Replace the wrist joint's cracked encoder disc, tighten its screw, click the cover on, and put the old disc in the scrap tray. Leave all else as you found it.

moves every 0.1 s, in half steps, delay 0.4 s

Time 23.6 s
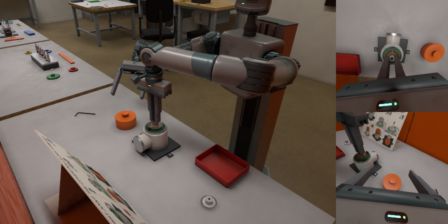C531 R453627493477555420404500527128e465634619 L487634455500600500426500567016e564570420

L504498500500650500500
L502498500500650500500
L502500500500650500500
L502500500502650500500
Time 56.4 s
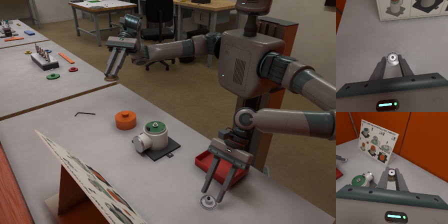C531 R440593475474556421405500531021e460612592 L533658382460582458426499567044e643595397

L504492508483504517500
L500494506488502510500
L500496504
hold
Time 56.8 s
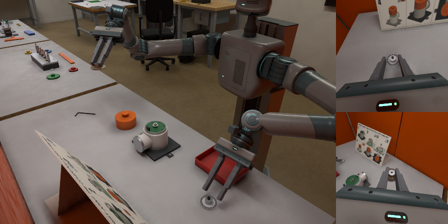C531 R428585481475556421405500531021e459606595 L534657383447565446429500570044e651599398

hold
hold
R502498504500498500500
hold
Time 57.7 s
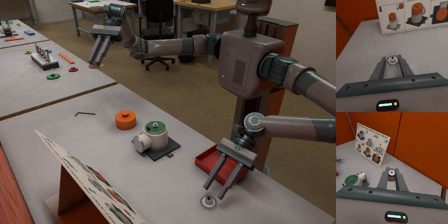C531 R427584482475556421405500530021e459605596 L534656383442558443430500571044e653601399

R500496506
hold
R500498506
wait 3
L498502498500500500503
L492506494500500500494
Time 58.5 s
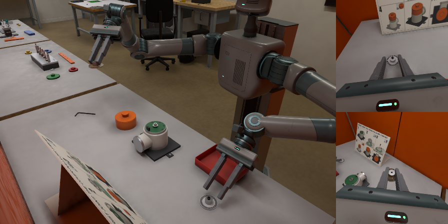C531 R426584482475556421405500530021e459605596 L534656383442559443430500571044e653601399

L488514490
L484518489500500500495
L486518488
L486514490
L490508494
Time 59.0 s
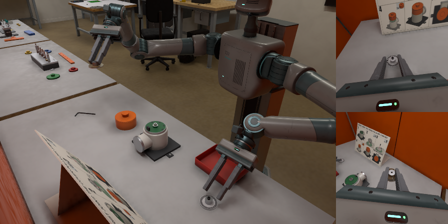C531 R426584483475556421405500530021e459605596 L533657382442559443430500571038e653601399

hold
hold
hold
L502496502500500500464
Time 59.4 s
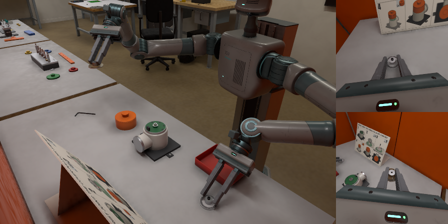C531 R426584483475556421405500530021e459605596 L531660380442559443430500571036e651601398

hold
hold
hold
L500494504
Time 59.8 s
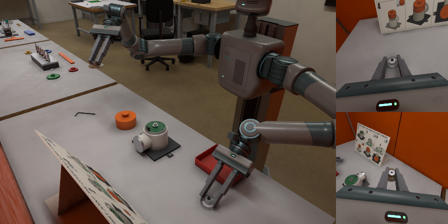C531 R426584483475556421405500530021e459605596 L530660380442559443430500571036e650602398

L500482504
L496464510
L481444535
L462432563e446476488
L445428590e409472485
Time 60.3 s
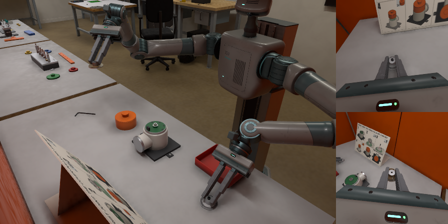C531 R426584483475556421405500530021e459605596 L531660380442559443430500571021e650602398

L433432606e385468484
L429434612e372466488
L428434616e364464492
L430436618e354460503
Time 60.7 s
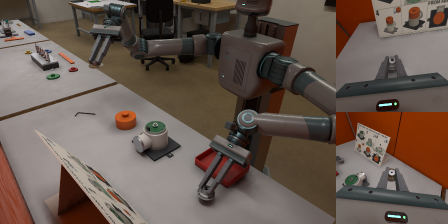C531 R426584482475556421405500530021e459605596 L527652386442559443430500571021e647600397

L430436618e350458511
L428438620500504500500e353454521
L426440620500508500500e361458526
L426450620500520500500e385466528
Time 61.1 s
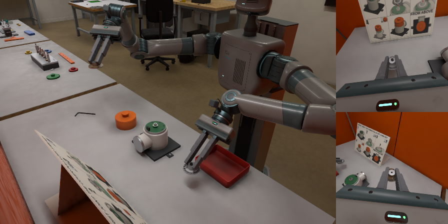C531 R426584483475556421405500530021e459605596 L516642403442559443430500571021e629594395

L426460620500532500500e411476525
L433472612500542502500e445486518
L439482600500548502500e470492511
L447488590500550502500e488500504
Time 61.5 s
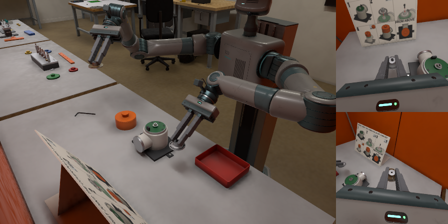C531 R426584483475556421405500530021e459604596 L504633422441559445432500573021e606587398

L453492584500550502500e498504500
L456496579500550502500e502510498
L460502573500548500500e502510498
L470514555500538500500e504516496
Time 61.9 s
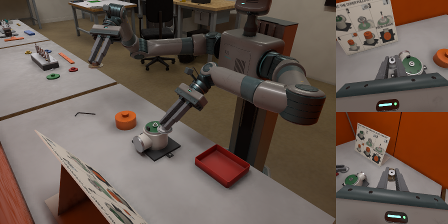C531 R426584483475556421405500530021e459604596 L493629439431559458449500586021e594584401

L481524537500526500500
L491522520
L498514510
L500504504
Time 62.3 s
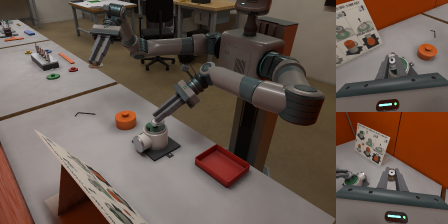C531 R426584483475556421405500530021e459604596 L486628451422559478473501596021e593584402

hold
hold
hold
hold
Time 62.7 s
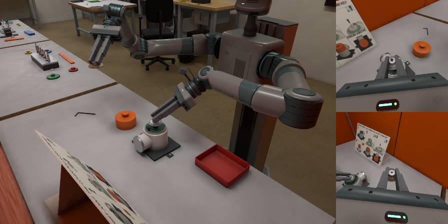C531 R426584483475556421405500530021e459605596 L484632454421559484481500598021e593586401

L502498500
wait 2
L502500500
L502502502
L502506502
L504510502
L502512502
L502512502
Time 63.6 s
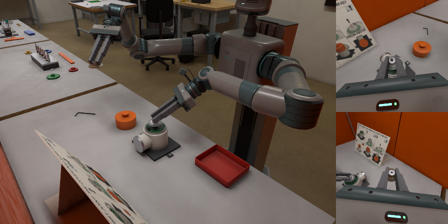C531 R426584483475556421405500530021e459605596 L484632454420559484481500598021e594587401

L502514502
L502498502
hold
hold
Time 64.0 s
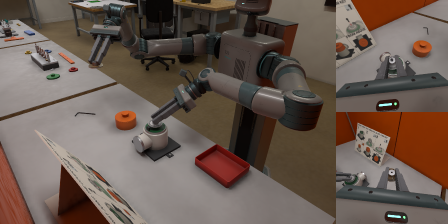C531 R426584483475556421405500530021e459605596 L484633454420558484481500598021e594588401

hold
hold
hold
L502496502
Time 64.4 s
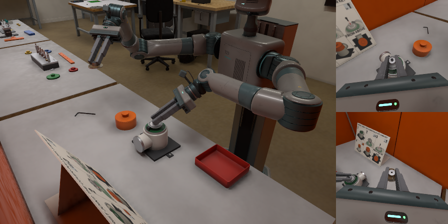C531 R426585483475556421405500530021e459605596 L484634454421559485481500598021e594589401

L502504502
L502508500
L502508502
L502506502
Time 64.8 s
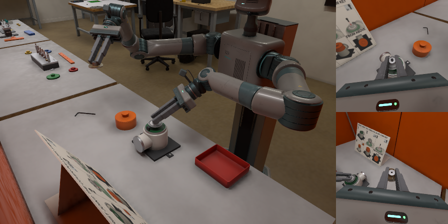C531 R426584483475556421405500530021e459604596 L484633454420559484481500598021e594588401

L502504502
hold
hold
hold
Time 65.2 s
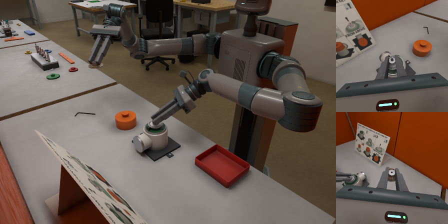C531 R426584483475556421405500530021e459605596 L484634454420559484481500598021e594589401

L502498502500500500518
hold
hold
hold
hold
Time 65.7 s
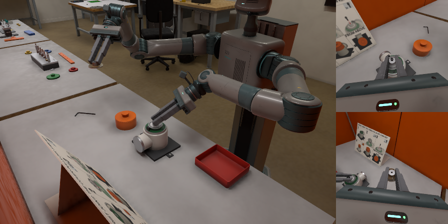C531 R426584483475556421405500530021e459605596 L484635454420559484481500598021e593590401

L500496500502500496500
L500494500504498490500
L500488500507496478500
L502484500509494466503
L502484502511494458500e461432525
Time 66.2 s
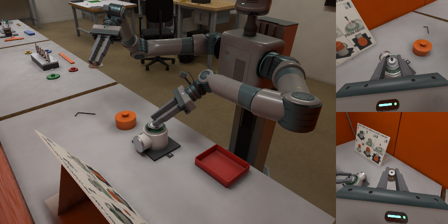C531 R426584483475556421405500530021e459605596 L485635454421559484481500598039e593590401

L504488504513494454493e455436529
L506492504515494452500e453442531
L508496504514492450496
L508498504514492450500
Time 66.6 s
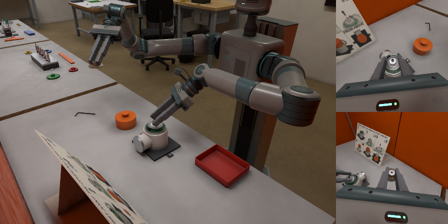C531 R426584483475556421405500530021e459605596 L484634454429569485479499598042e591585402

L508498504514494450497
L508498504515494452500
L508496506515494452496
L508496506513492452500
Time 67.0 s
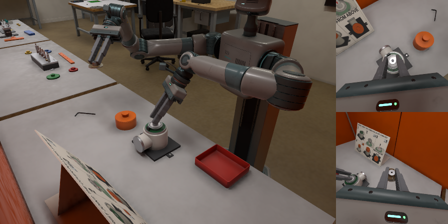C531 R426584483475556421405500530021e459605596 L485633454450586488475498597030e585575407

L508496506513494454500
L506496504511494462500
L506496504509490472500
L506496502507456482500
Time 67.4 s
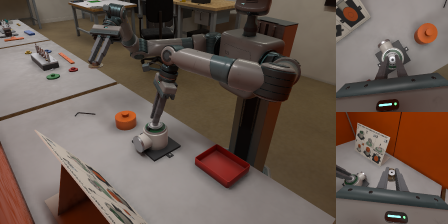C531 R426584483475556421405500530021e459605596 L486633454473596494471498596023e576571412

L506496502504414492503
L504496502502378496500e492480512
L502496502500362500496
L502498500500354500500
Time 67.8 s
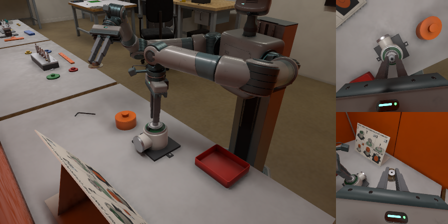C531 R426584483475556421405500530021e459605596 L486633455497600500466499594023e567571418

L502498500502352500500
L502498500502352500500
L502498500502354500496e498474512
L502498500500378500500
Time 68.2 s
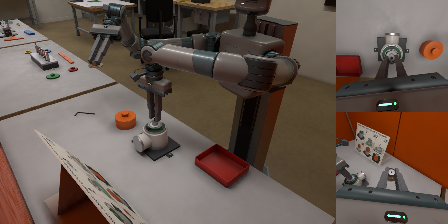C531 R426584483475556421405500530021e459604596 L487633455499600500417499556022e565568420

L502498500500408500500
L502500502500432500500
L502500502500444500500
L502502502500450500500
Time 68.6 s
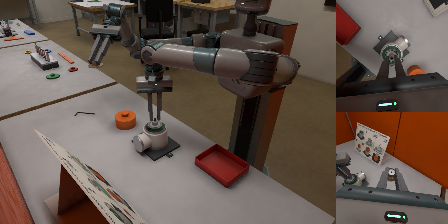C531 R426584483475556421405500530021e459604596 L487633455499600500402499478018e566564421

L502502500500452500500
L502500500500464500500
hold
hold
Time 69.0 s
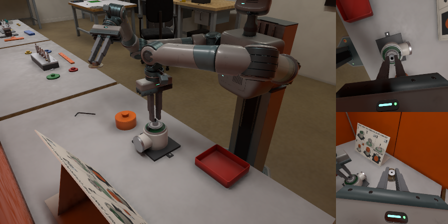C531 R426584483475556421405500530021e459604596 L487633455499600500417499445018e566561422

hold
hold
hold
L502500502500500500503
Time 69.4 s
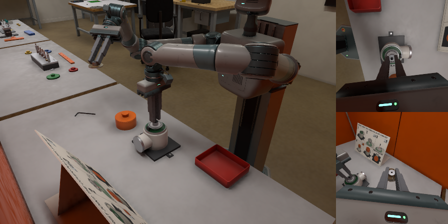C531 R426584483475556421405500530021e459604596 L487633455499600500431499428018e566560423

L502502502500508500482
L502502502500546500500
L502502502500590500500
L502502500500624500500
L502502500500642500500
L502502500500648502500
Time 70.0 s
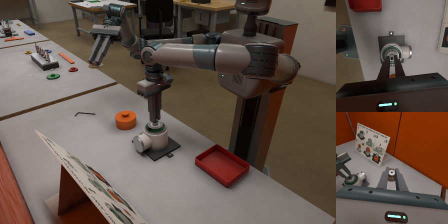C531 R426584483475556421405500530021e459604596 L487633455499600500431499428009e566560423

L502502500500650502500
L502502500500650502500e494528494
L502502500500650500500
L502502500500650502500
